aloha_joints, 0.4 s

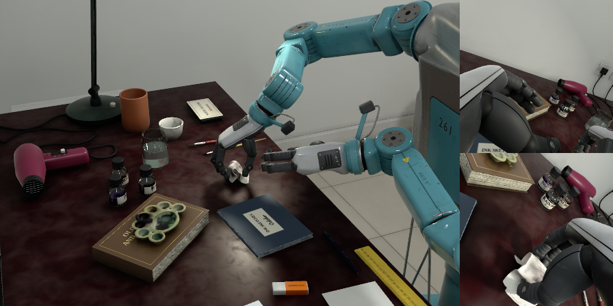R joints 64 62 -65 124 33 -82 79, 515 -291 25, -1 0 -100, 95 -31 -1, 27, tips 15 26 124, 21 67 125, 4 70 125. L joints 72 16 -87 120 -9 -71 145, 484 -132 147, 27 -88 -40, -96 -26 -7, 49, tips 15 -15 124, 21 -79 125, 4 -80 125. Torso joints 180. Camera 924 713 698, -32 -81 -50, -93 37 0
[1.257, 0.271, -1.520, 2.103, -0.163, -1.241, 2.532, 0.51, 0.015, -0.015, 0.124, 0.021, -0.079, 0.125, 0.004, -0.080, 0.125, 1.122, 1.085, -1.142, 2.164, 0.582, -1.428, 1.371, 0.28, 0.015, 0.026, 0.124, 0.021, 0.067, 0.125, 0.004, 0.070, 0.125, 0.180]

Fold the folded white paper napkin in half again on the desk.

[1.257, 0.272, -1.520, 2.102, -0.163, -1.240, 2.533, 0.52, 0.015, -0.015, 0.124, 0.021, -0.079, 0.126, 0.004, -0.080, 0.125, 1.145, 1.110, -1.122, 2.182, 0.620, -1.412, 1.317, 0.28, 0.015, 0.027, 0.125, 0.021, 0.067, 0.125, 0.004, 0.069, 0.125, 0.181]
